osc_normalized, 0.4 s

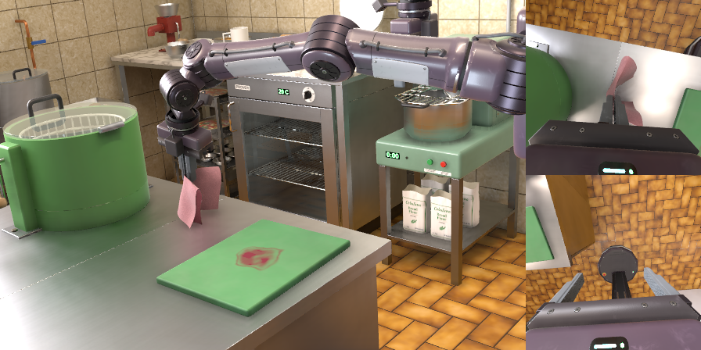R 375 31 1152, 0 0 -100, 0 -100 0, 110. L 719 384 982, 24 -17 -96, -96 -16 -21, 2. Camera -352 1247 1443, 66 -67 -33, -73 -68 -9

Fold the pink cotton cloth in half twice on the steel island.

[0.000, 0.000, 0.000, 0.000, 0.000, 0.000, -1.00, -0.005, -0.035, -0.039, 0.004, -0.142, -0.223, 0.91]
